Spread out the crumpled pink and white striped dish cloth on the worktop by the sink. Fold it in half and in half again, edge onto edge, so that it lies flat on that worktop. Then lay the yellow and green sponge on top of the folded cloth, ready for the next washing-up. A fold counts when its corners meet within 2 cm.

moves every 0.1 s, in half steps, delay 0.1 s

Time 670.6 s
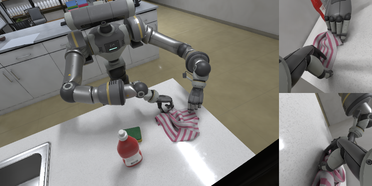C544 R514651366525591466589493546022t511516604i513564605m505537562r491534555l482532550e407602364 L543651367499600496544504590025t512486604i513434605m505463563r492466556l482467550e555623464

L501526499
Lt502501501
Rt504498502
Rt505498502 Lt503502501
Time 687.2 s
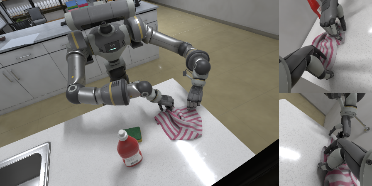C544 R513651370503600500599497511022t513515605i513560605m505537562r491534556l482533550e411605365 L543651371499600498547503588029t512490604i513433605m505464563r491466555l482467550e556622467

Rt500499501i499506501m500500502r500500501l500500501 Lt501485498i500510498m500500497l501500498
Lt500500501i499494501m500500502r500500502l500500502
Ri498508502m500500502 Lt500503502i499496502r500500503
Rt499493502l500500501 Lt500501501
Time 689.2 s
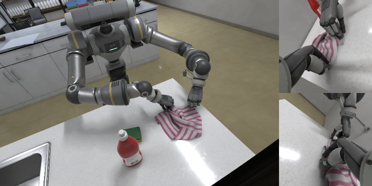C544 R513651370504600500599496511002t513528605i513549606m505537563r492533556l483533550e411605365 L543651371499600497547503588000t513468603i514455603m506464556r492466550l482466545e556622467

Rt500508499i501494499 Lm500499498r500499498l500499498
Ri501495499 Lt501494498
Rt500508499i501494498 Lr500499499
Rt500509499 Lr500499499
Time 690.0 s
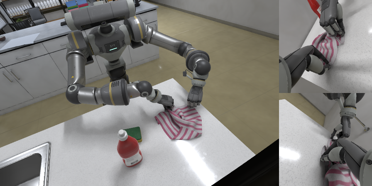C544 R513650370503600500599497511000t513534606i514543605m505537563r492534556l483533550e411605365 L543651371499600497547503588000t513468603i514455603m506462553r492464547l482465543e556622467

hold
Ri500499500
Rt501511497i501496499m501500499r500500499
Rt501516495i502490496m501500497r500500497l500500498
Rt501518493i502486494
Rm500500497
Rt503516494m500500497r500500498l501500498
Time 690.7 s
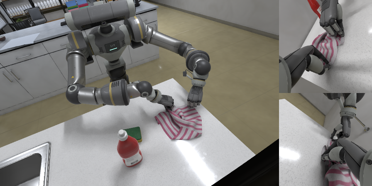C544 R513651370504600500599496511000t512538605i515544606m505537561r492534554l482533549e411605365 L543651371499600497547503588000t513468603i514455603m506462553r492464547l482465543e556622467

R499508499501500501500r500500498
Rm500500497r500500498l501500498
Rr500500498l500500498
R500502500t504512496i502490496 L500504500
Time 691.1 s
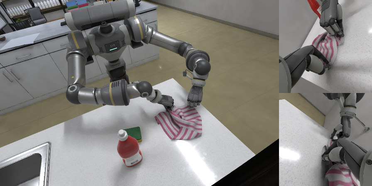C544 R513651370504600500599496511000t509538605i514544606m505538558r492534552l483533547e411605365 L543651371499600497547503588000t513468603i514455603m506462553r492464547l482465543e556622467

R503494500t503497500i500502500m500500501r500500501l500500501 L500500500
R504490501t503481501i499516500m500499503
R501492501t503479500i498521500m500500505r500501504l500501504
Rt501479499m500500502l500500503 L501492501
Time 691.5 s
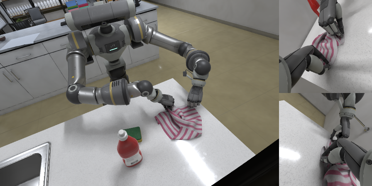C544 R514649370503600501599497511003t512529606i514552606m505537559r492534552l482533547e411605365 L543651371499600497547503588000t513468603i514455603m506462553r492464547l482465543e556622467

Rt500488499m500500502 L500484503
Rm500499502r500500502l500500501 L502474504
Rl500500501 L500468506
L500468506
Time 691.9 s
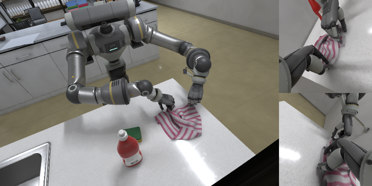C544 R513649370503600500599497511025t512514605i512566606m505537562r492534555l482533549e411605365 L543647371499600497547503588000t513468603i514455603m506462553r492464547l482465543e557621468

L500472506
L502480504
hold
hold
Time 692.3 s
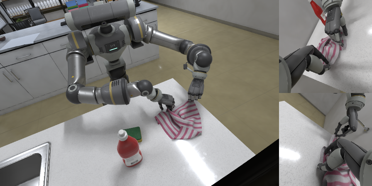C544 R513649370503600500599497511026t512513605i512566606m505536563r492534556l482533550e411605365 L543641372499600497547503588000t513468603i514455603m506462553r492464547l482465543e558619468

hold
hold
R500500500
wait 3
R500500500500498500500
R504502498500490500500
R508504500500482500500
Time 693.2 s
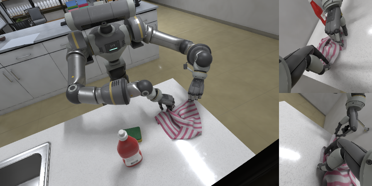C544 R513649370503600500599497512026t512513605i512566606m505536563r492534556l482533550e411605365 L543641372499600497547503588000t513468603i514455603m506462553r492464547l482465543e558619468

R507506501500484500500
R504510501500488500500
R501512501
R500510500t500503500i500497500
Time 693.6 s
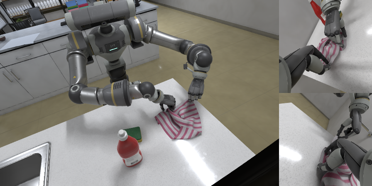C544 R515650370503600501597497523026t512513605i512566606m505536563r492534556l482533550e414606366 L543641372499600497547503588000t513468603i514455603m506462553r492464547l482465543e558619468

R503508500t501505499i501494499m500500499
R506508500t501510499i501490499m500500498r500500498l500500498
R507508501t501514498i501489498m500500497l501500498e507496501
R506508503t500511499i500494499m500500497r500500497l501500498
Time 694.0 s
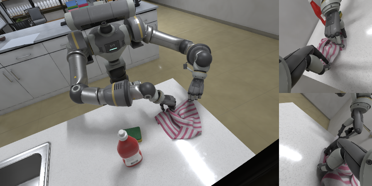C544 R515651370503600501597497523022t513513604i513560605m505536562r492534555l482533550e414606366 L543641372499600497547503588000t513468603i514455603m506462553r492464547l482465543e558619468

R506508503500500500500t501513498i501492498m500500497l501500498
R506506503t501510498i501494498m500500497r500500498
R507506501t501510498i501494498r500500498l500500498
R507504501i500496499m500500497r500500498l500500498
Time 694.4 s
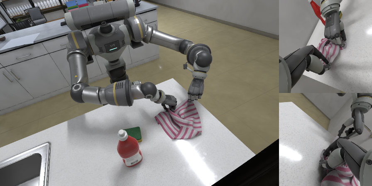C544 R516651370503600500597497524007t513524603i514551603m505536558r492534553l483533547e416605367 L543641372499600497547503588000t513468603i514455603m506462553r492464547l482465543e558619468

Rt500504500i500497500r500500498
Rt500503500m500500498r500500498l500500498
Rt500504500i500497500m500501498r500500498
R500504500t500502500i500499500r500501498l500501499
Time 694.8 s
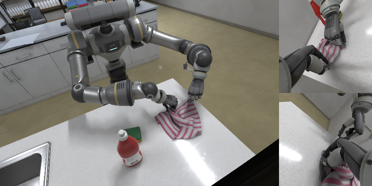C544 R517651371503600501597497524000t514531602i514547602m506536555r492534550l482533545e416606367 L543641372499600497547503588000t513468603i514455603m506462553r492464547l482465543e558619468

Rt500500501i500501501m500501499
Rt499499501m500500501r499501500l500501500
Rt499498501i499502501m500500502l500501501
Rm500500503r500500502l500500502
Rm500500503r500500502
Rt500501500i500499500m500500503r500500502l500499502
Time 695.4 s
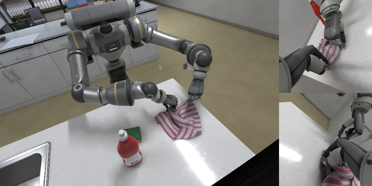C544 R517651371503600501597497523000t513531603i514548604m506537555r492535550l482534545e416606367 L543641372499600497547503588000t513468603i514455603m506462553r492464547l482465543e558619468

Rt500505499i501494499m500500501l501500500
Rt500507498i501493498m500500498r500500498l500501499
R500502500t500508498i501493498
R500500500i501493497m500500498l500500498
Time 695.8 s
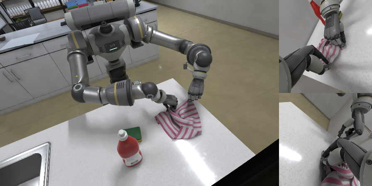C544 R517651371503600501597497523000t513532603i514546604m506537556r492535550l482534545e416606367 L543641372499600497547503588000t513468603i514455603m506462553r492464547l482465543e558619468

Rm500500498r500501498l500501498
R499498499t500508497i501493498
R492490500m500501498
R483480503
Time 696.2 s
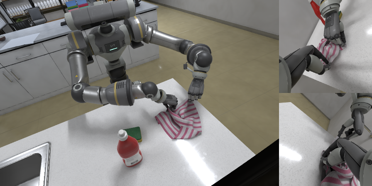C544 R517650371503600501597497523000t513532603i514545604m506537554r492536548l482535543e416605367 L543641372499600497547503588000t513468603i514455603m506462553r492464547l482465543e558619468

R475468509t500509497i501493497
R471462514
R472462512
R478470512
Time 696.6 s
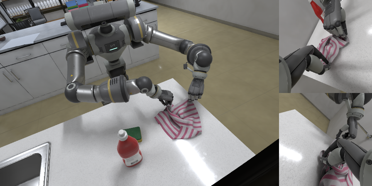C544 R511643373503600500597497523000t513533603i514545604m506538553r492536547l482536543e411602365 L543641372499600497547503588000t513468603i514455603m506462553r492464547l482465543e558619468

R488484507
hold
R500500500
hold
hold
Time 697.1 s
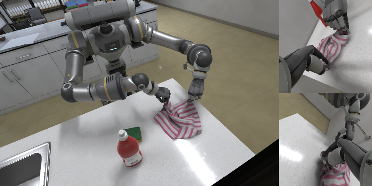C544 R509640374503600501597497523000t513533603i514545604m506538553r492536547l482536543e408600364 L543641372499600497547503588000t513468603i514455603m506462553r492464547l482465543e558619468

hold
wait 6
R494492500500506500500 L499492504500498500500
R487482499500512500500 L497482509500496500500
R479468496499520501500e477470492 L495466517501490499500
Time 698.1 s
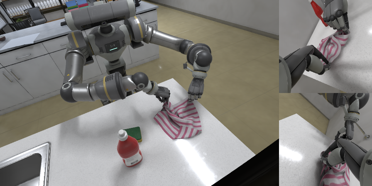C544 R509640374503600501598497522000t513533603i514545604m506538553r492536547l482536543e408600364 L543641373499600497547503588000t513468603i514455603m506462553r492464547l482465543e558618468

R472458495500528503500e470462491 L492456523503486500500
R466450495501532501500e467462491 L491448527503484500500
R464450494501534501500 L491448527503484500500
R464448494500534503500 L491446527503484500500
